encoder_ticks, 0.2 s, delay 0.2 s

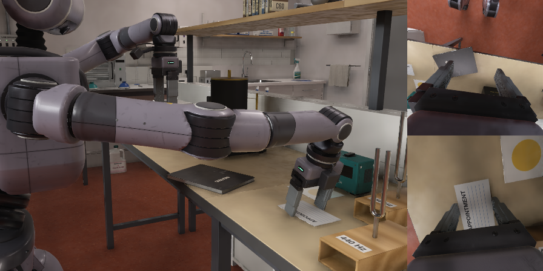R joints 82 35 -82 42 -79 86 -84, 590 -330 16, 0 31 -95, 100 0 0, 75. L joints 115 19 -89 92 115 -98 75, 399 60 225, 0 0 -100, 0 100 0, 94. Torso joints 330. Camera 21 -970 348, 43 88 -20, 90 -44 0
2982,2451,1119,2530,1147,3024,1090,75,3361,2266,1040,3099,3352,929,2906,94,330

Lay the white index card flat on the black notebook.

3008,2462,1122,2560,1148,3047,1118,73,3361,2266,1040,3099,3352,929,2906,94,330
